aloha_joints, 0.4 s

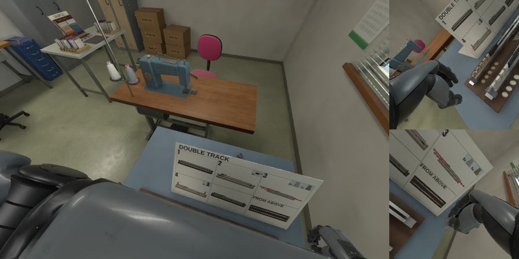R joints 20 130 -107 138 -67 -26 146, 181 -382 164, -13 -9 -99, 99 4 -14, 0, tips 16 37 123, 24 53 124, 6 53 124, -14 43 56. L joints 14 125 -112 130 -110 -39 168, 103 356 154, 0 0 -100, -94 35 0, 29, tips 17 -24 123, 26 -70 125, 6 -70 125, -13 -40 66. Torso joints 739. Base. Camera 120 21 744, 56 17 -81, 29 -96 0
[0.241, 2.178, -1.948, 2.271, -1.917, -0.679, 2.940, 0.31, 0.017, -0.024, 0.123, 0.026, -0.070, 0.125, 0.006, -0.070, 0.125, -0.013, -0.040, 0.066, 0.354, 2.262, -1.874, 2.415, -1.170, -0.450, 2.540, 0.00, 0.016, 0.037, 0.123, 0.024, 0.053, 0.124, 0.006, 0.053, 0.124, -0.014, 0.043, 0.056, 0.739, 0.000, 0.000, 0.000]

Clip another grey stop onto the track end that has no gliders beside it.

[0.241, 2.175, -1.949, 2.269, -1.916, -0.681, 2.940, 0.31, 0.017, -0.024, 0.123, 0.025, -0.069, 0.125, 0.006, -0.070, 0.125, -0.013, -0.040, 0.067, 0.235, 1.766, -2.074, 2.251, -1.228, -1.049, 2.596, 0.00, 0.018, 0.045, 0.121, 0.023, 0.046, 0.122, 0.006, 0.052, 0.124, -0.013, 0.043, 0.056, 0.740, 0.000, 0.000, 0.000]
